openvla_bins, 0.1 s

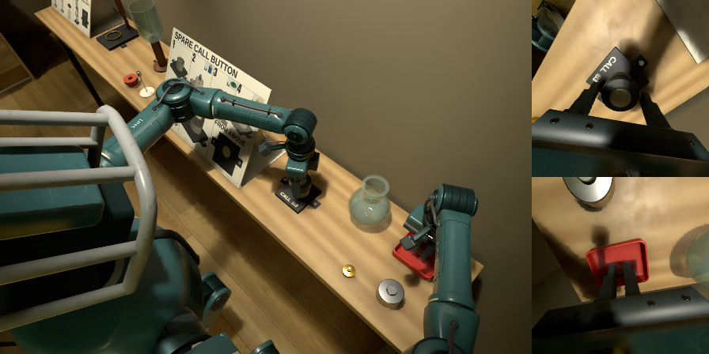R 360 169 807, 7 59 81, -69 -56 47, 13. L 91 11 927, 8 58 81, 28 -79 55, 72. Base. Camera 817, -8 -58 -81

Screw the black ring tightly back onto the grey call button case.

128 129 129 128 128 128 17 128 125 124 128 128 128 167 128 128 128
